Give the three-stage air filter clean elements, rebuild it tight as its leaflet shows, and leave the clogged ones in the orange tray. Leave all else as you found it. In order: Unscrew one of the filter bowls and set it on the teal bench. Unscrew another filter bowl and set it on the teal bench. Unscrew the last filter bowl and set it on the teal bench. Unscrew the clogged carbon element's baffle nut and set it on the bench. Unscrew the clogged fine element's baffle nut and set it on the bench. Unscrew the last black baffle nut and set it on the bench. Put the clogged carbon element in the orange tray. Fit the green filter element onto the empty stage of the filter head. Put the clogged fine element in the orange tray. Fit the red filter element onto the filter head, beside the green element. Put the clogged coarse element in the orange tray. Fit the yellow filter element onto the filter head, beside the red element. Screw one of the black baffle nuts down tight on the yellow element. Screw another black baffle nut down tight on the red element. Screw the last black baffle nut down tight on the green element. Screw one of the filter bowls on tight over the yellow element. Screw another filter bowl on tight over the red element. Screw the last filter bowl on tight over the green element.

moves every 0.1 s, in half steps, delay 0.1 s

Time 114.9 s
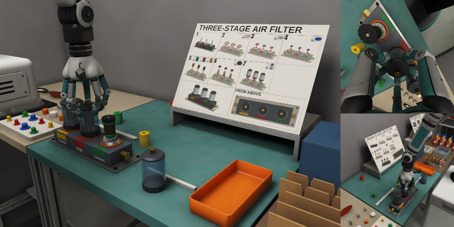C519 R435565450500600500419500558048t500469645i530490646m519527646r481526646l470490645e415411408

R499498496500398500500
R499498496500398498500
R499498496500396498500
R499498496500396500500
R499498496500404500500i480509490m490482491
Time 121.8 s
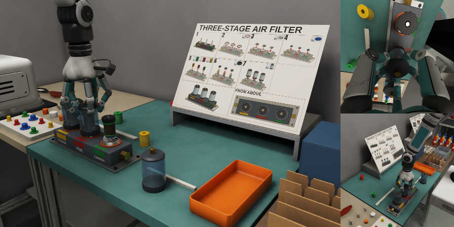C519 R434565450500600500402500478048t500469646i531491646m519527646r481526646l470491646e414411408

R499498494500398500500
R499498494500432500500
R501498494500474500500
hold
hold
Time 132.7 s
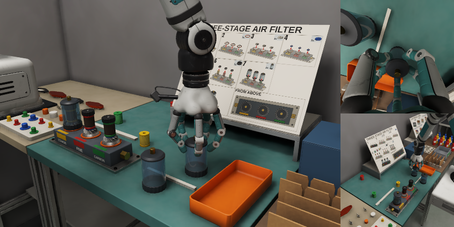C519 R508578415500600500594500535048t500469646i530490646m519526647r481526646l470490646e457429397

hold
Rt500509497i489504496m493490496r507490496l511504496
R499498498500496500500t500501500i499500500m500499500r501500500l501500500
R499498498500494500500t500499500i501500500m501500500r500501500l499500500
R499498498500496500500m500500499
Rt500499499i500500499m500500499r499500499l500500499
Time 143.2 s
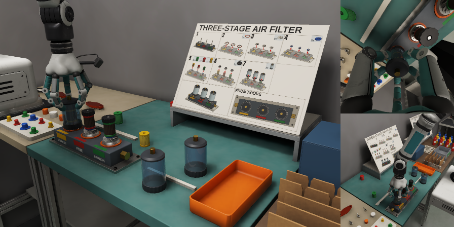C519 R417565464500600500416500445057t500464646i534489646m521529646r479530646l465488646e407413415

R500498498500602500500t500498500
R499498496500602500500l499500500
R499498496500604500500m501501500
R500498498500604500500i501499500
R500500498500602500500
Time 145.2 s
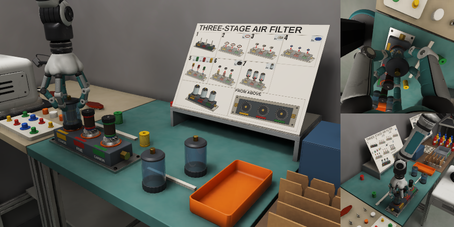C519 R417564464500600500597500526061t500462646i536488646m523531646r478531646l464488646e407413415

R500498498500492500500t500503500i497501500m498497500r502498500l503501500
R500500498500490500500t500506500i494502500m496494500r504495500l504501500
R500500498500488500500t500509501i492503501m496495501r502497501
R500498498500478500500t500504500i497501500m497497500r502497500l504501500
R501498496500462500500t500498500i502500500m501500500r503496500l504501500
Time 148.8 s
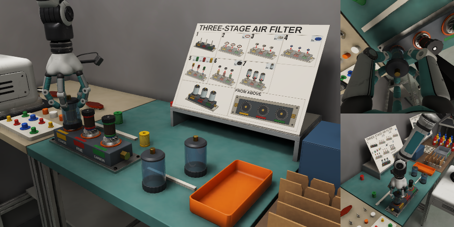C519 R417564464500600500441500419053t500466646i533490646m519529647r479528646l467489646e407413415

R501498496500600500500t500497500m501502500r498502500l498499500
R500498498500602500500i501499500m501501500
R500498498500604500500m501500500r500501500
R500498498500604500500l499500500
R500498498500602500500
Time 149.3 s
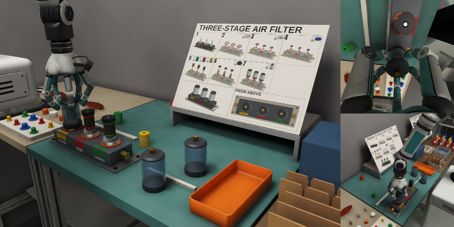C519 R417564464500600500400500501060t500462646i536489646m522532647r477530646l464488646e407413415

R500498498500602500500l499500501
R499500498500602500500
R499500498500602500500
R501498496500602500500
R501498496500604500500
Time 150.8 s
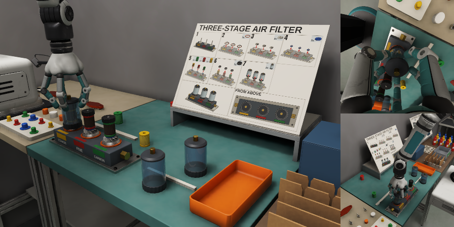C519 R417564464500600500596500528061t500462646i536489646m522532647r477531646l463488647e407413415

hold
R499500498500496500500m500499500l501501500
R499500498500494500500t500504500i497501500m498496500r502497500l505502500
R500498498500490500500i496501500m497495500r503497500l505502500
R500498498500488500500t500505500i496501500r503497500l506502500
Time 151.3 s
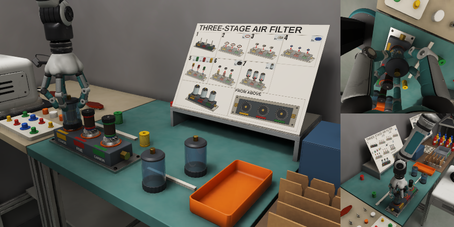C519 R417564464500600500596500529057t500464646i535489646m521530647r478530646l466489647e407413415

R500498498500478500500t500505500i496501500m497496500r503497500l506502500
R500498498500462500500t500499500i496501500m499499499r503496500l501500499
R500498498500434500500t500501500i500499500m499498499r500499500l502501499
R501498496500408500500t500507497i492502497m494491496r505493497l511504496
R501498496500398500500t500514495i484505493m489485493r510487493l519507492
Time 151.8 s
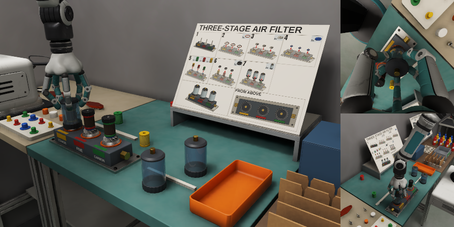C519 R417564464500600500576500565052t500466647i532490647m519527647r480527647l468489647e407413415

R500498498500398500500t500518492i478507489m486480489r514482489l524509488
R500498498500396500500t500516493
R500498498500396500500i479506490
R500496498500396500500
R500496498500396500500
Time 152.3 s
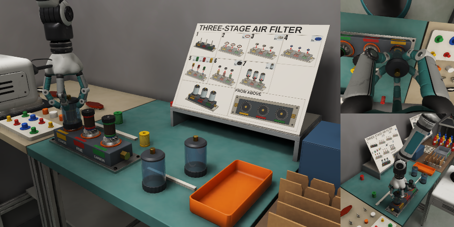C519 R417564464500600500488500599048t500468646i531490646m519526646r481526646l470490646e407413415

R500498498500396500500
R500496498500396500500
R500496498500396500500
R500498498500398500500
R501496496500398500500
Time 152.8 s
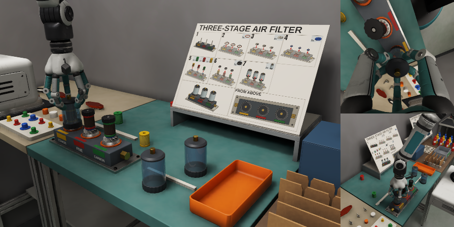C519 R417564464500600500410500545048t500468646i531490646m519526646r481526646l470490646e407413415

R501496496500396500500
R501496496500396500500
R501494496500396500500
R501494496500396500500
R501492496500396500500
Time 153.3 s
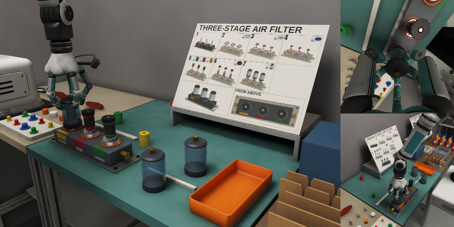C519 R417564464500600500413500450048t500468646i531490646m519526646r481526646l470490646e407413415

R500494498500406500500
R500498498500444500500
hold
hold
R501492496
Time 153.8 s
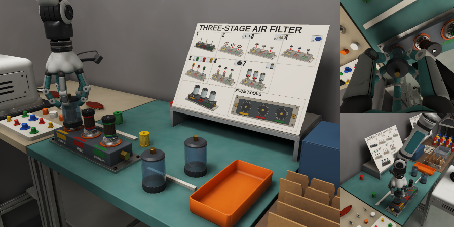C519 R417563464500600500452500412048t500468646i531490646m519526646r481526646l470490646e407412414

R501468496
R499442498
R499422498
R502416499500504500500
R510436500500526500500m485481489r514483490l522508489
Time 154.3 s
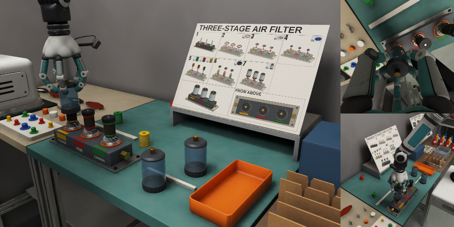C519 R417550464500600500451500413048t500468646i531490646m519526646r481526646l470490646e404408404

R521464505500552500500
R538484513500576502500
R553496521500594502500
R566508526500602500500
R575516529500602498500
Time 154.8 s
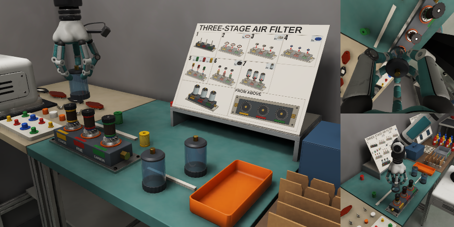C519 R427543468499600500408499460048t500468646i531490646m519526646r481526646l470490646e405407400

R579520529500602500500
R577522529500602500500
R577524529500602498500
R575528529500602498500
R574532526500604498500
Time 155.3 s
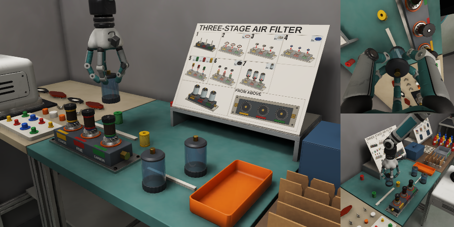C519 R448550477500600500416500554048t500468646i531490646m519526646r481526646l470490646e416413412

R572538526500604498500
R568544525500602498500
R562550523500602500500
R553558519502602499500
R542566514502600499500i479507490m484482489
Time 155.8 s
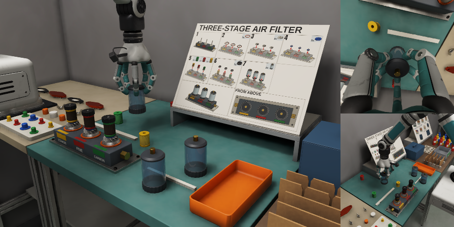C519 R466563485499600499498501600048t500468646i531490646m519526646r481526646l470490646e429424425

R525562508500586498500
R512552503500566498500
R504538499502536499500
R501524496
R501510496
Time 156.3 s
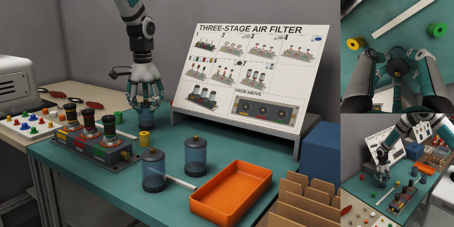C519 R471577487500600500555500584048t500468646i531490646m519526646r481526646l470490646e436435433

R501500496500500500500
R500498498
hold
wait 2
R499498496500502500500t500508497i489504496m492490496r507491496l512504496
R499498496500504500500t500499500i499500500m500499500r500499500l501500500
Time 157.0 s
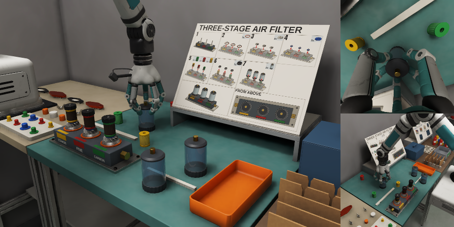C519 R471578487500600500555500584048t500468646i531490646m519526646r481526646l470490646e436436433

R500498498500504500500i501500500m500501500r500501500l499500500
R500498498500506500500
Rt500500499m500500499r500500499
Rt500499500i501500500m500501500r500501500l499500500
Rt500496500i503499500m502503500r498503500l497499500
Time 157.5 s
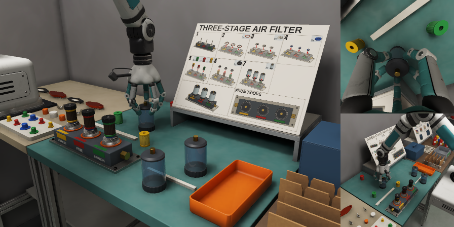C519 R471578487500600500558500581053t500466646i533490646m520528646r480528646l468489647e436436433

Ri504499500l496499500
Rt500498500i502499500
R500496498i499500500m500500499r500499500l499500500
R500482498i499500500m500499500r500499500
R501466496
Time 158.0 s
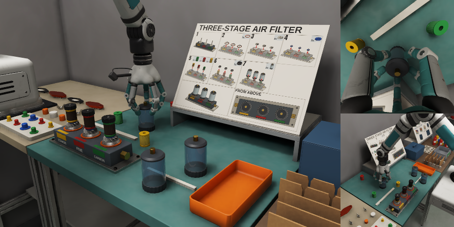C519 R471578487500600499558500581058t500463646i535489646m522530646r478530646l465488647e436436433

R499454496
R499450496502504500500
R497454489500526500500
R493462478500554500500
R487468462500582500500
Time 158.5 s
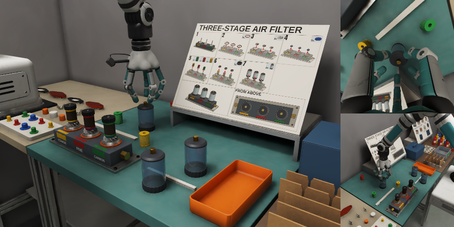C519 R471566486500600500569500572058t500463646i535489646m522530647r478530646l465489647e433429428

R479472443500600502500
R474474430500606502500
R471478423500608500500
R470484421500608500500
R470488421500608500500
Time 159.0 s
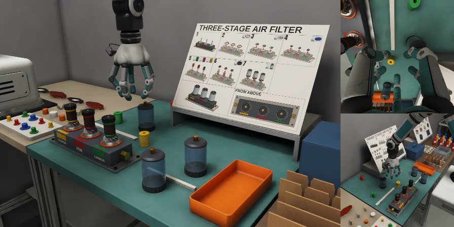C519 R464559469500600500599500485058t500463646i535489646m522530647r478530646l465489647e428419417

R470490421500608500500
R468490420500606500500
R470492419500606500500
R470494421500608502500
R474498430500608502500
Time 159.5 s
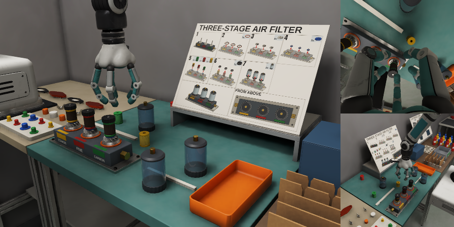C519 R456557447500600501539500408058t500463646i535489646m522530647r478530646l465489647e421411404

R477502441500604500500
R484508457498590500500
R490510473498568500500
R495508486500538502500
hold
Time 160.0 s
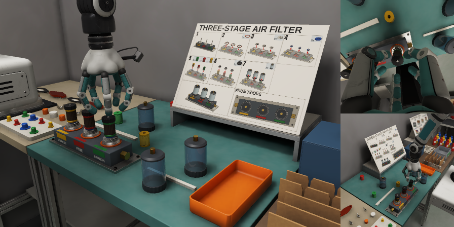C519 R452559435500600500459500409058t500463646i535489646m522530647r478530646l465489647e418408397

hold
hold
R500512498t500502501i498500501m498497500r502498501l504501500
R500524498t500506501i494502501m496495500r504495501l507502500
R500526498t500509500i491503500m494492500r505493500l510503500
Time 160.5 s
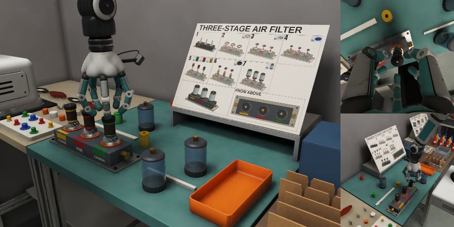C519 R452561435500600500458500409055t500464647i534489647m521528647r479529647l467489647e419409398

R500522498t500511500i489503500m493491500r506491500l511504500
R500514498t500511500i489503500m493491500r507491500l511504500
R500506498t500505500i495502500m497496500r503496500l506502500
Rt500501499i497501499m499499499r504495499l501500499
Rt500505497i492502496m495493496r505493496l509503495
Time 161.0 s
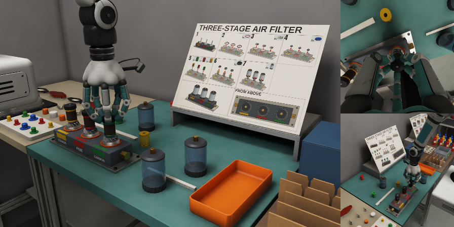C519 R452565435499600500458500409033t500476647i523493648m514520648r485520648l477493648e423411402

Rt500511495i486504493m491487493r509488493l515505492
Rt500515493i481506489m488483489r512484489l520507489
Rt500514494m489484490
Rt500513494i482506490m489484490
R500498498500488498500
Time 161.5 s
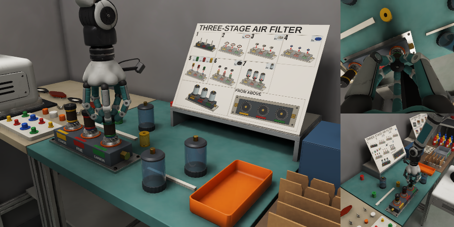C519 R452566435500600500458500409030t500478646i522493646m514519646r486519647l478493647e423411403

R500498498500468498500
R500498498500442500500
R501498496500416500500
R501498496500400500500
R500498498500396500500
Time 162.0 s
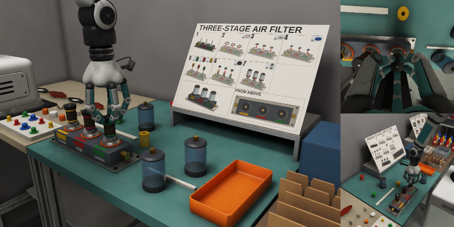C519 R452566435500600500508500400030t500477646i522493646m514519646r486519647l478493647e423411403

R500498498500398500500
R501498496500398500500
R500498498500396500500
R500498498500396500500
R500498498500396500500
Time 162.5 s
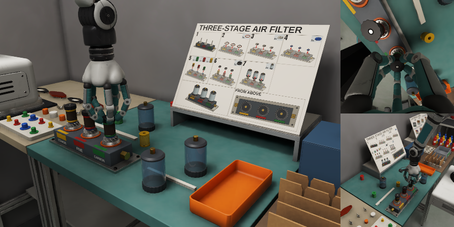C519 R452566435500600500588500452030t500477646i522493646m514518646r487519647l478493647e423411403

R500498498500398500500
R500498498500398500500
R500498498500396500500
R500498498500396500500
R500498498500396500500
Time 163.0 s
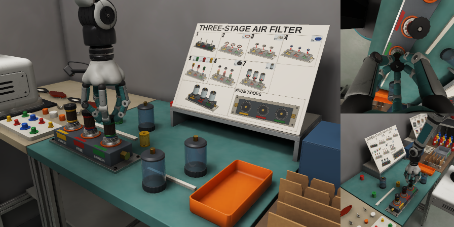C519 R452565435500600500589500546030t500477646i522493646m514518646r487519647l478493647e423411403

R500498498500398500500
R500498498500398500500
R500498498500396500500m488485490r510484490l519505490
R500498498500396500500
R500498498500396500500
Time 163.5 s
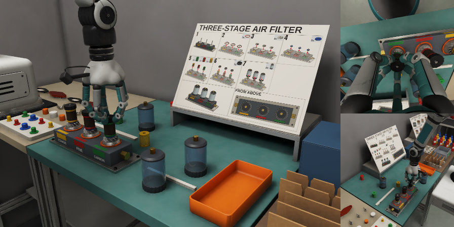C519 R452565435500600500511500599030t500477646i522493646m514519646r487519647l478493647e423411402

R500498498500398500500
R500498498500398500500
R500498498500396500500
R500498498500396500500
R500498498500398500500
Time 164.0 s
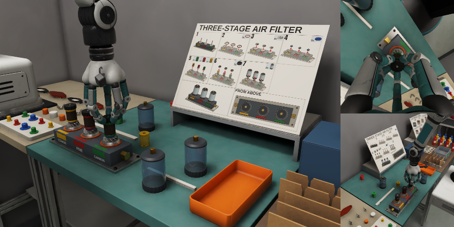C519 R452565435500600500423500564030t500477646i522493646m514519646r486518647l478493647e423411402

R500498498500398500500
R500498498500396500500
R500498498500396500500
R500498498500396500500
R500498498500420500500
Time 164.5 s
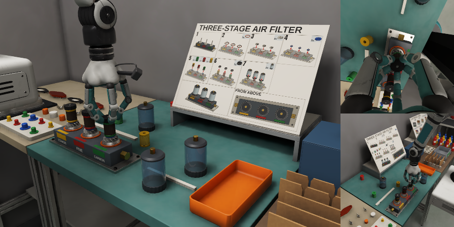C519 R452565435500600500404500472030t500477646i522493646m514519646r486519647l478493647e423411402

R500498498500462500500
hold
hold
R500498498500504500500t500510495i487504493m491488493r508488493l514504493
Rt500503499i495502498m497496498r503496498l505501498
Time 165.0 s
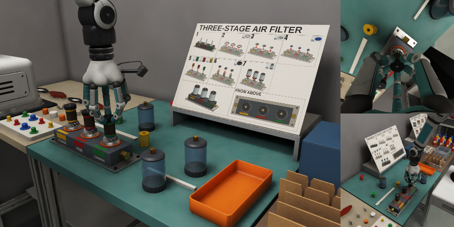C519 R452565435500600500415500448030t500477646i522493646m514519646r486519647l478493647e422411402

R500498498500504500500t500499500i501500500m500501500r499500500l500499500
R501498496502506500500r499500500l499499500
R501498496502508500500t500499500m500501500r499500500
R499500498500514500500i501500500l499500500
R499500498500548500500t500497499i503499499m501502499r498502499l498499499
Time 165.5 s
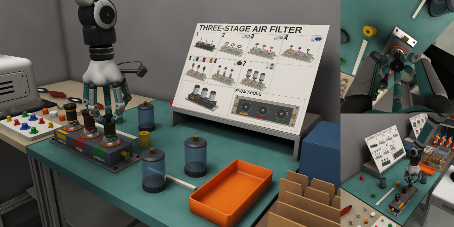C519 R452565435500600500411500453034t500476647i523492647m515520647r485521647l476492647e422411402

R500498498500584500500t500496499i505499499m502503499r498503499l496499499
R500498498500598500500t500497500i503499500l496499500
R499498498500600500500
R499500498500602500500t500499501m501501501
R500500498500602500500t500499500
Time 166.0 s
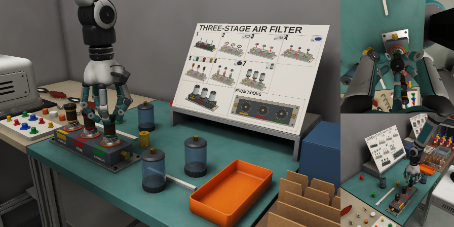C519 R452565435500600500405500532041t500472647i527491646m517523646r483523646l472491647e422411402

R500498498500602500500
R501498496502602500500
R501498496502602500500
R500498498500602500500
R500498498500602500500
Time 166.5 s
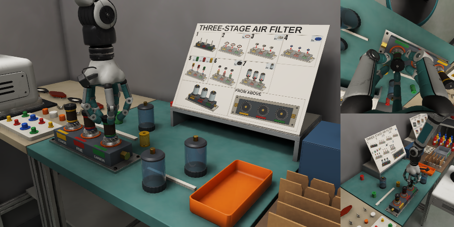C519 R452565435500600500473500596042t500471646i527491646m517524647r483523646l472491647e422411402

R499500498500602500500
R499500498500602500500
R500498498502602500500
R500498498502602500500
R501498496500600500500
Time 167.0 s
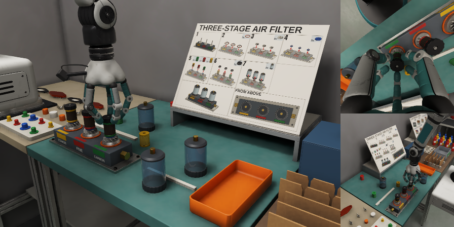C519 R452565435500600500564500576042t500471646i527491646m517524647r483523646l472491647e422411402

R500500498500600500500
R500500498500602500500
R499498498502602500500
R499498498502602500500
R500498498500602500500
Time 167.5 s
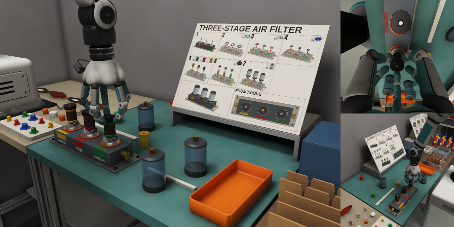C519 R452565435500600500600500490042t500471646i527491646m517524647r483523646l472491647e422411402

R500498498500602500500
R500498498500602500500
R501500496500598500500
R500500498500566500500
R499498498500526500500
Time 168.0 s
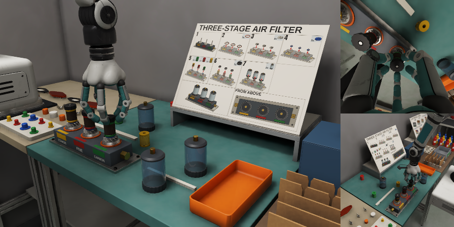C519 R452565435500600500552500415042t500471646i527491646m517524647r483523646l472491647e423411402

hold
hold
R500498498502496500500t500501500i499500500m499499500l501500500
R500498498502494500500t500504500i496501500m497496500r502497500l505501500
R500500498500492500500t500505500m497495500r504494500
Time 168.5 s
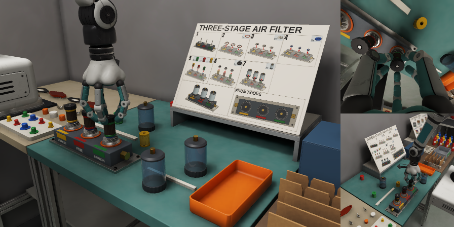C519 R452565435500600500549500413041t500471646i527491646m517523647r483523646l473491647e422411402

R500500498500488500500t500505500i495502500m497495500r502497500l505502500
R500498498500476500500t500505500i495502500m496495500r503496500l505502500
R501498496500462500500t500505500i495502500m499499500r500501500l505502500
R500498498500434500500t500503498i496501498m497495497r503497498l505502497
R500500498500410500500t500507495i490503494m493489493r507491494l512504493
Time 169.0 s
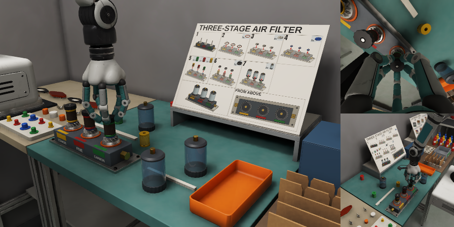C519 R452565435500600500569500428032t500477647i522493647m514520648r485520647l478492648e423411402

R501500496500398500500t500512493i483505490m489484489r511485490l518506489
R501498496500396500500m489484490l518507490
R500496498502396500500r510487492
R500496498502398500500m490485491
R501496496500398500500
